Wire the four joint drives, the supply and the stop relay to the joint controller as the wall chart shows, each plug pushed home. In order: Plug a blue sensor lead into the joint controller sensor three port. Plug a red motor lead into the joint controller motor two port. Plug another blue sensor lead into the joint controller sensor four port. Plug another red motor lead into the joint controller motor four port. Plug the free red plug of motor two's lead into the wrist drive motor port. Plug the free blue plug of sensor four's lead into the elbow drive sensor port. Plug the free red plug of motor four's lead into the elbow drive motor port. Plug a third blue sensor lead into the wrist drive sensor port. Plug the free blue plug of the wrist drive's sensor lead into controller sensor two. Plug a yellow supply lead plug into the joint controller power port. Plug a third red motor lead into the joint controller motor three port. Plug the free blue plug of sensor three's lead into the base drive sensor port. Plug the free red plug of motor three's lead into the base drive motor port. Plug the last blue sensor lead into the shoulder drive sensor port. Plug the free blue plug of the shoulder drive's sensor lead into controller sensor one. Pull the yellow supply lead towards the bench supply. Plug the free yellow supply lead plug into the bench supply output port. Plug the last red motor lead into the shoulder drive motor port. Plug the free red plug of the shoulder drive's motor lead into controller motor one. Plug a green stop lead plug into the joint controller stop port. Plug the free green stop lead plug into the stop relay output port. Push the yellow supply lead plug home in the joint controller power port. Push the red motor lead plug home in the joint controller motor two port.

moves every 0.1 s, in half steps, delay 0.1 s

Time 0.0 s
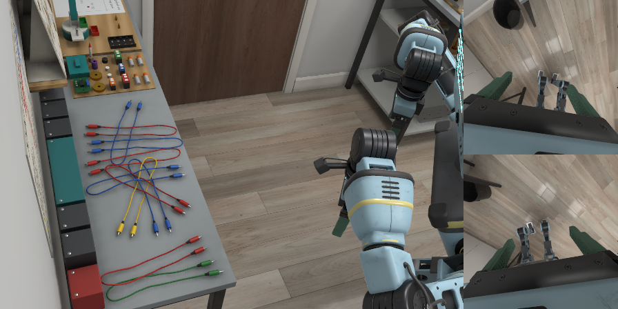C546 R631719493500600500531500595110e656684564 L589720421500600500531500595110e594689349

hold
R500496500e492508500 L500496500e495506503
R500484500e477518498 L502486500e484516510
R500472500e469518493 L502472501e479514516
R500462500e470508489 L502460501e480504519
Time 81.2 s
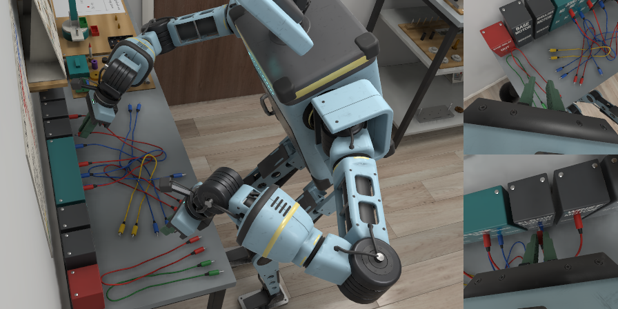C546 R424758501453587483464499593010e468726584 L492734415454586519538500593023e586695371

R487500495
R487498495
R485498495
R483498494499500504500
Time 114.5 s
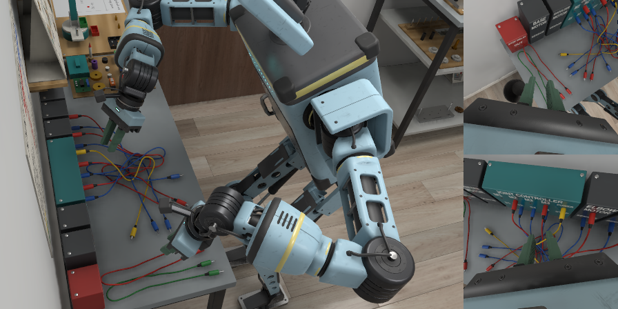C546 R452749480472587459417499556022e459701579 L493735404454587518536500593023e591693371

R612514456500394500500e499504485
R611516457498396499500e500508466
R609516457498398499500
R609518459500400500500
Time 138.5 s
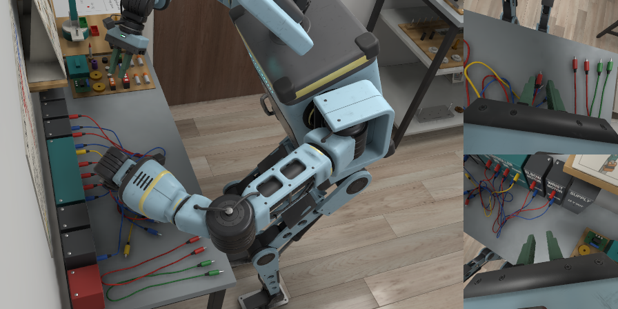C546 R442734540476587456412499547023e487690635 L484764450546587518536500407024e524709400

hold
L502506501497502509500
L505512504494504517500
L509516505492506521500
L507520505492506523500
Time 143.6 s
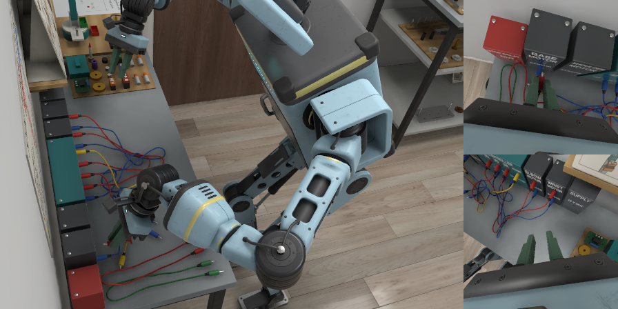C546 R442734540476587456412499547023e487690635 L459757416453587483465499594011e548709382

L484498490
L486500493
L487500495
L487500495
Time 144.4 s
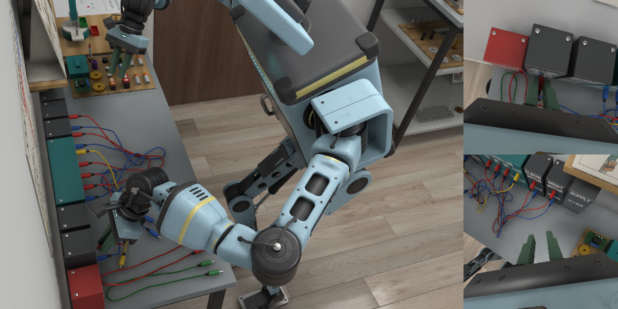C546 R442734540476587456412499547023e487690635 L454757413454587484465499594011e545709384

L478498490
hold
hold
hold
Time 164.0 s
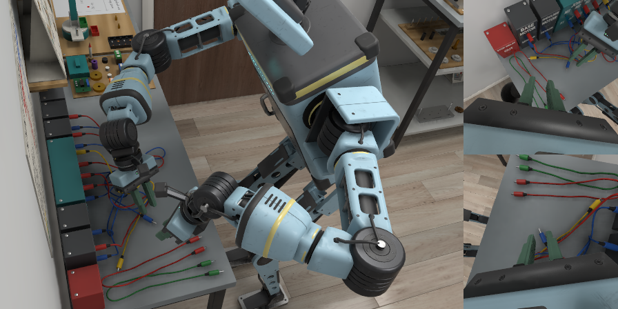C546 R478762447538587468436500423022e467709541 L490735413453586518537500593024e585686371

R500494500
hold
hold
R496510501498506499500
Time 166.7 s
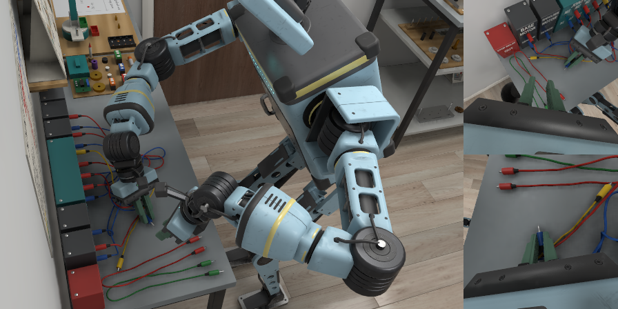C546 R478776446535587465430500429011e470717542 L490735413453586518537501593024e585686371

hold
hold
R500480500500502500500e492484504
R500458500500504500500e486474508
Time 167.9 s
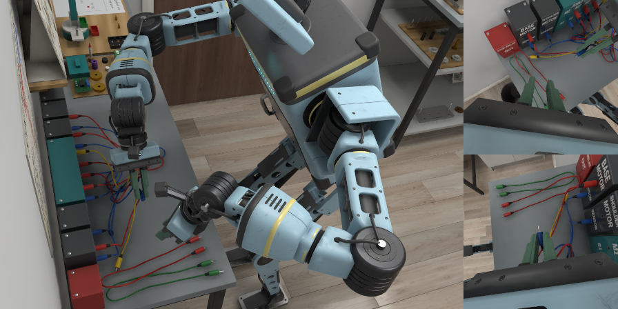C546 R471751446514586452404500473010e462701551 L490735413453586518537501593024e585686371

R459494502500582500500e510552502
R454496503498590499500e514544486
R451498501498596499500
R451500501500596500500
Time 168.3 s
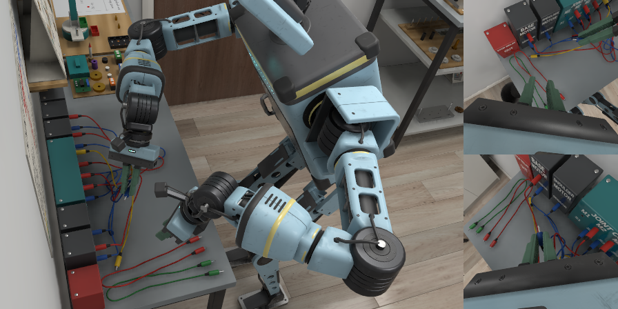C546 R462750447482586452407500537010e464709549 L489735413453586518537501593024e585686371

R454512503500594500500
R459536502500586500500e526512441
R465558502502570501500
R478568501502542501500
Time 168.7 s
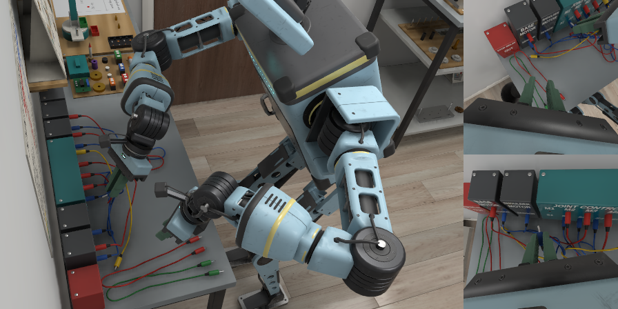C546 R452755447456586474450501587010e470712537 L490735413453586518537501593024e585687371

R490570498500520500500
R494562498499510502500 L500500500
R496544499500506500500
R500522500
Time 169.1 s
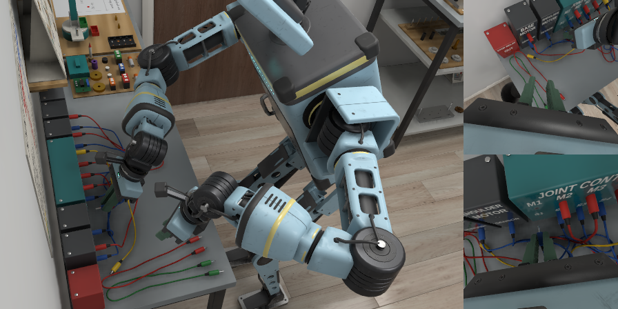C546 R450769446452586482465500593010e474719534 L490735413453586518537501593024e585686371

hold
hold
hold
hold
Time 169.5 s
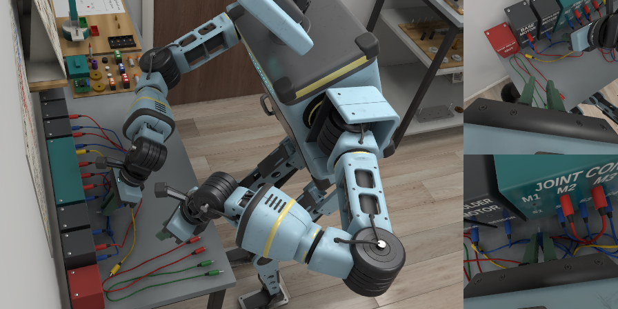C546 R450770446452586482465500594010e474719534 L490735413453586518537501593024e585687371

hold
hold
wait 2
R489498502499502502500
R480496503
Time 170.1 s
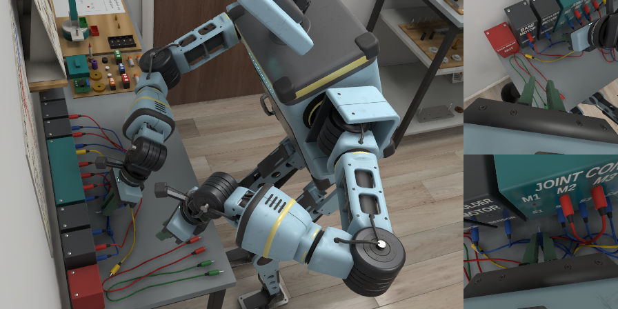C546 R449770446452586482465500594010e474719534 L490735413453586518537501593024e585687371

R478496501
R482498498499500502500
R484498496
R487500495e501490492
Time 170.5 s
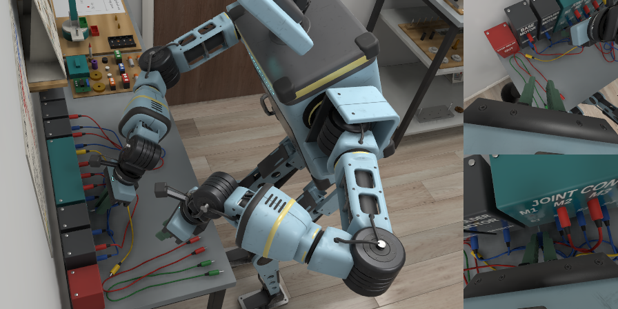C546 R445769446451585482466500594010e474718534 L490735413453586518537501593024e585687371

R487500495
R487500495
R484498496
R481498495
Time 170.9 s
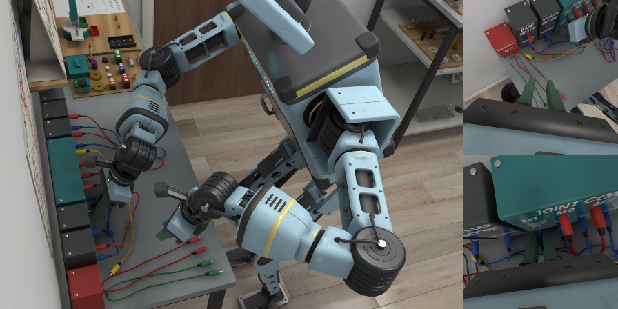C546 R443769445451585482466500594010e474717532 L490735413453586518537501593024e585686371

R481498495499502504500
R479498494
R479498494
hold
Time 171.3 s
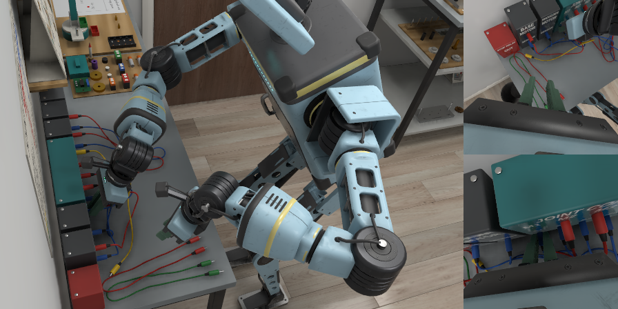C546 R441769445451586483467500594010e475716531 L490735413453586518537501593024e585686371

hold
R496498501499500504500
R503498503
R503498503499500502500
hold
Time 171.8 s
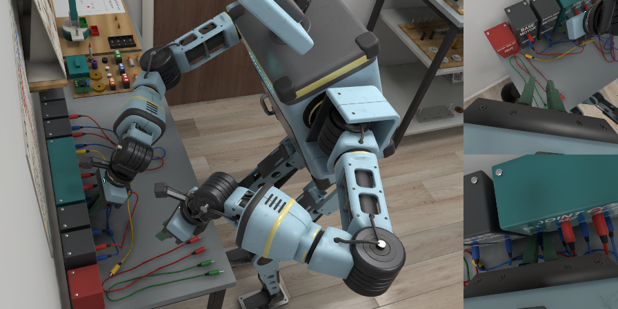C546 R441769445450585482466500594010e474717532 L489735413453586518537500593024e585686371

R503498503
hold
hold
R501498503500500500512
R499498502
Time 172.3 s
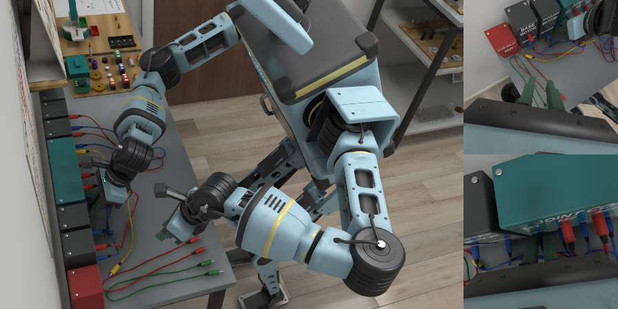C546 R441769445450585481466501594011e474717532 L489735413453586518537500593024e585686371

hold
hold
hold
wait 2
R510480502
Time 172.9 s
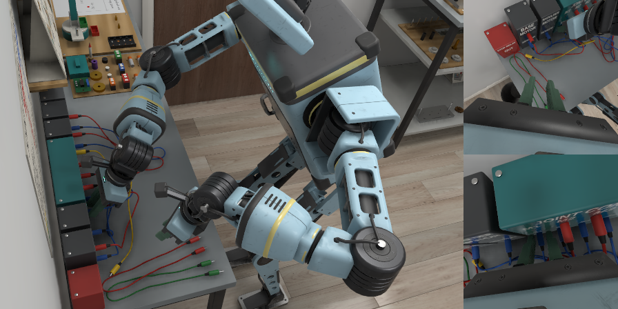C546 R441769445450585482466500594022e474717532 L490735413453586518537501593024e585686371

R521456506
R528436510e481472510
R533424514e480466514
R535422528502496501500e476470525
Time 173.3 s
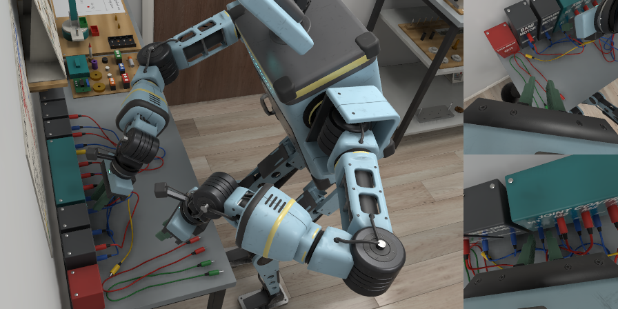C546 R446759447450585482466500594022e471712535 L490735413453586518537500593024e585686371

R533426544503488499500e470474547
R522444574501476498500e461484584
R512464600501466498500e459490619
R508476613503460499500
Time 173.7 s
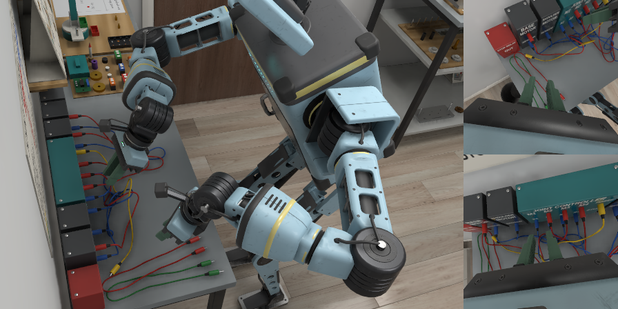C546 R452745459453585476454500589022e463708552 L490735413453586518537500593024e585686371

R507476615503458499500
R507480615503456497500
R508480613503458497500
R507480609503460499500e517478636
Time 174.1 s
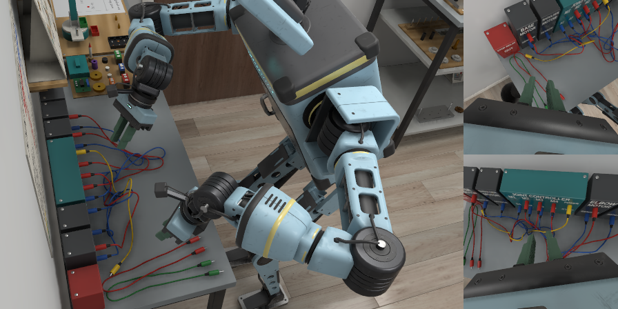C546 R453740485464586464428499569022e461706584 L490735413453586518537500593024e585686371

R506482600503462499500e526476629
R505484580501470498500e529480602
R504490559501478498500
R502494530
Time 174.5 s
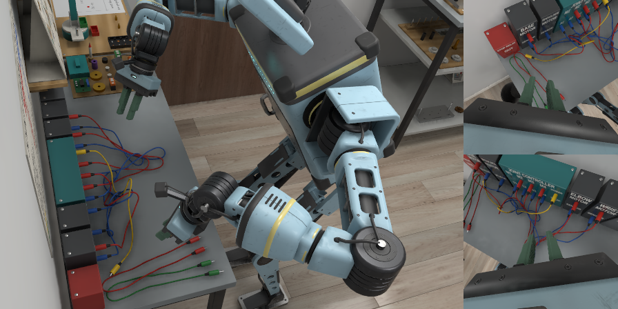C546 R455736504475586457413499549022e466702606 L490735413453586518537501593024e585686371

R500498511
hold
hold
R505508470505482498500
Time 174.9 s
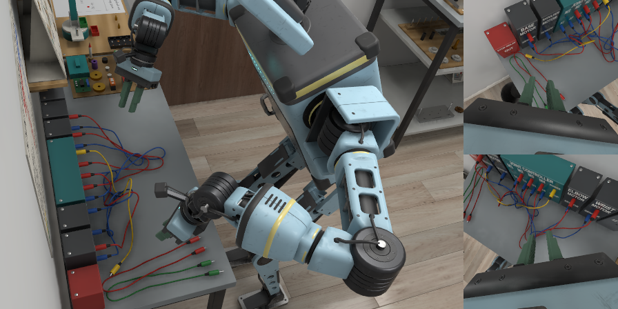C546 R455735507476587456412499547022e467702607 L490735413453586518537500593024e585686371

R510514438510464495500
R513520411515452495500
R515522395518442496500
R520522388520438499500
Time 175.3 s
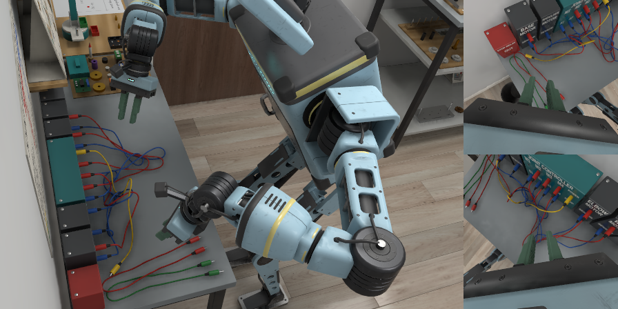C546 R457739492492591459402500519022e461703587 L489735413453586518537501593024e585686371

R518522392517440500500
R518528398516444502500e500490370
R518532411514452503500
R512534436509468503500
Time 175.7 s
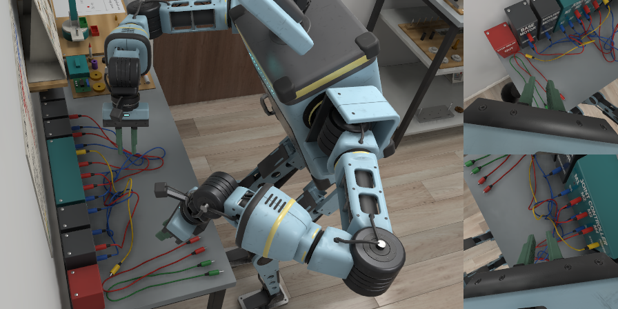C546 R462745469508596473403501475022e460701558 L489735413453586518537501593024e585686371

R509534465503486503500
R503520486499496502500
R499506497
hold
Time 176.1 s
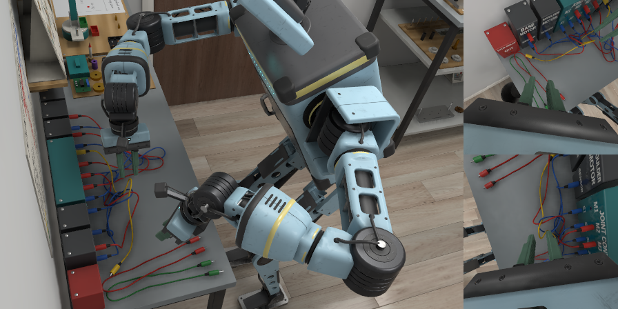C546 R463750462509597476407500464022e462703552 L489735413453586518537501593024e585686371

hold
hold
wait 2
R504510499500500500497
R509520499
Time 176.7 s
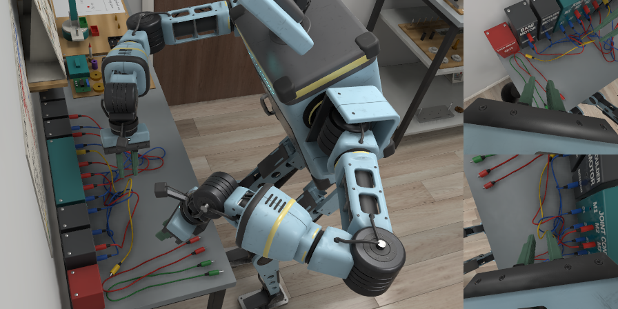C546 R463751462509597476406500465019e462703552 L490735413453586518537501593024e585686371

R509528499
R507528498
R503522497
R501516496
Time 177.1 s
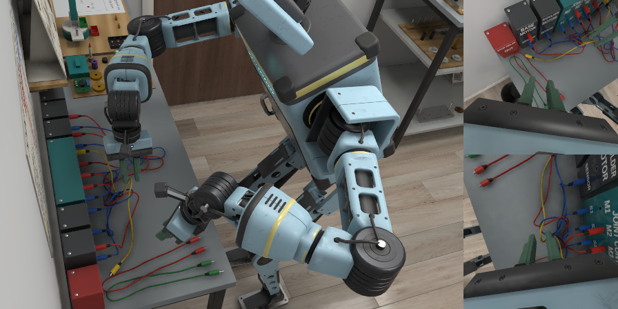C546 R465756461509597476407500464019e463707552 L490735413453586518537501593024e585686371

R501510498
hold
R500500500
R500500500500500500480
hold
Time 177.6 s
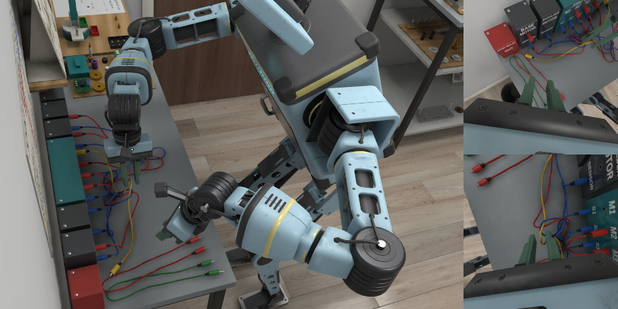C546 R465758461509597476407500464019e463707552 L490735413453586518537501593024e585686371

hold
hold
hold
hold
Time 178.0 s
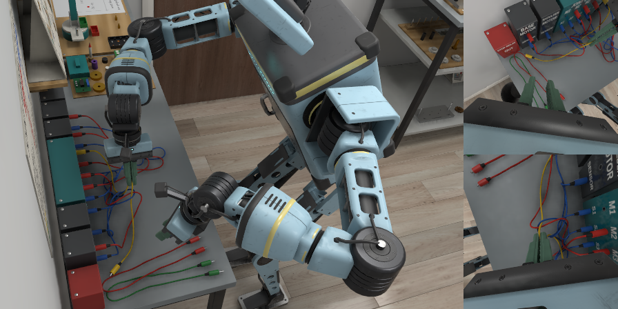C546 R465758461509597476407500464002e463707552 L490735413453586518537501593024e585686371

R498498510500508500500
R496496522500514500500
R496496535500520500500
R494496540500524500500e491496543
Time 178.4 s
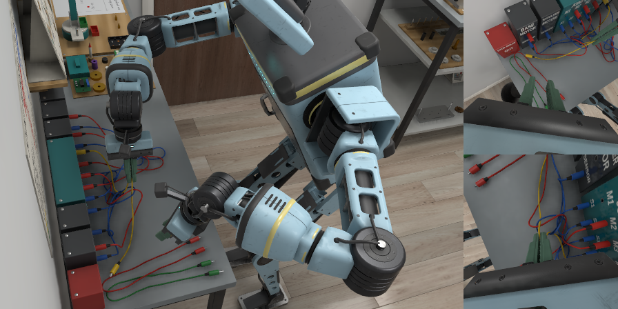C546 R464757465507597475404500474002e462708557 L490735413453586518537500593024e585686371

R493494542500526500500e491492543
R492494544503526499500
R494496545503526499500
R495496543500526500500
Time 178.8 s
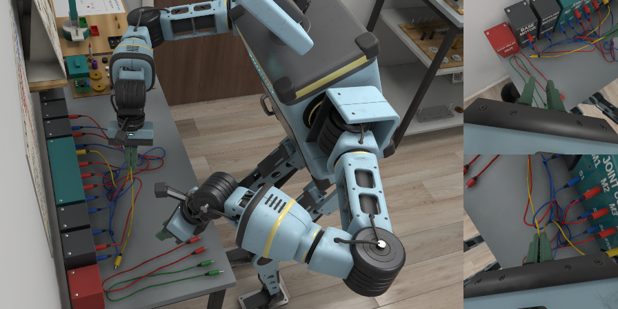C546 R463756475501597475400500494002e460706566 L490735413453586518537500593024e585686371

R495496543500526500500
R495496543501524498500
R493496536500520500500
R494496528500516500500
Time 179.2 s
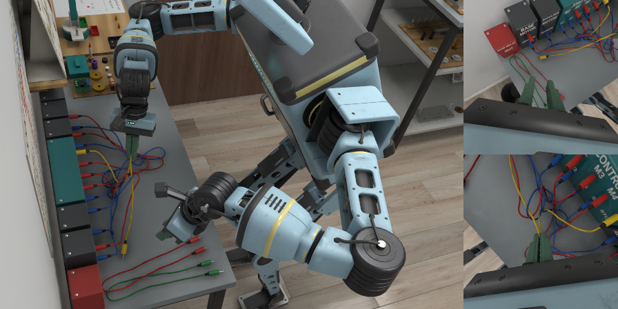C546 R461755484497597475401500512002e460707575 L490735413453586518537500593024e585686371

R498498516500510500500
hold
hold
hold
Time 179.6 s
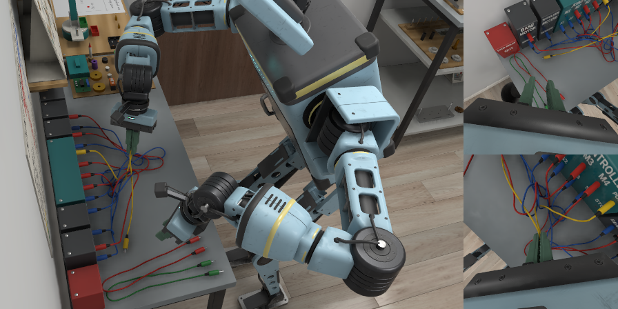C546 R461755486496597475401500516001e460707577 L490735413453586518537500593024e585686371

R502502513502502501500
R505506527
R507508539500504500500
R509510546501506498500e506498549
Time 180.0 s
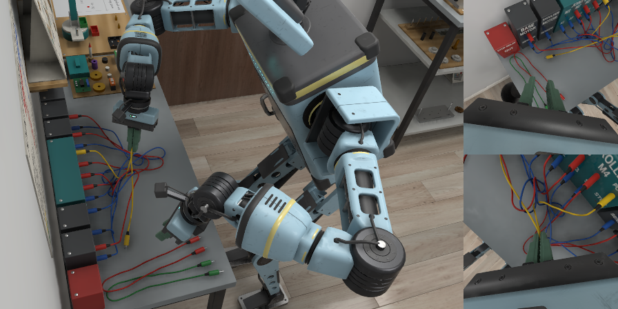C546 R462756491495597475402499518001e461707582 L490735413453586518537500593024e585686371

R511510551501506498500
R511510551500506500500
R511514546500506500500
R506518541503506499500
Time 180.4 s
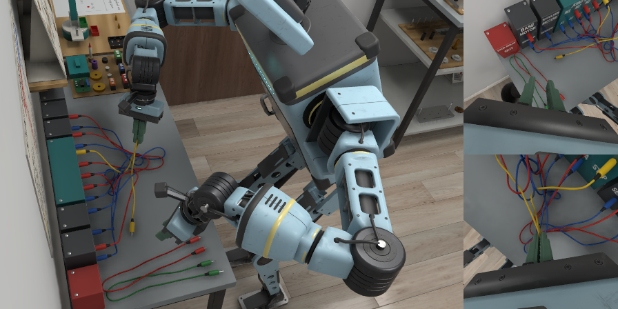C546 R464758502494597475403500523002e463708593 L490735413453586518537500593024e585686371

R504528525503504499500
R503534510
R500530500
R499524497
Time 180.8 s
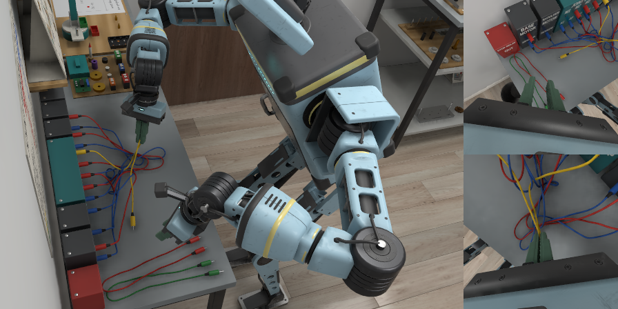C546 R465765505494597476403500525002e465711595 L490735413453586518537500593024e585686371

R499512497
R500504500
hold
hold
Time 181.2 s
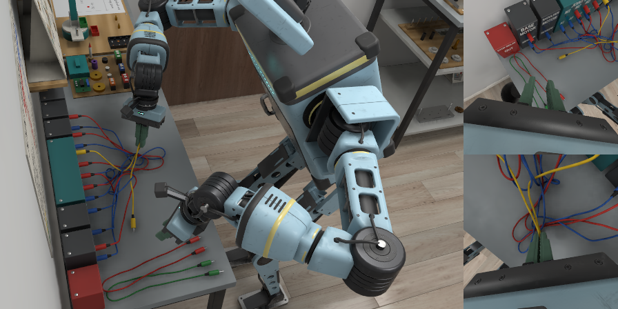C546 R464766504494597476403500525002e465712595 L490735413453586518537501593024e585686371

R498498510500494500500
R496496518500488500500
R495492526500482500500
R495490530500476500500
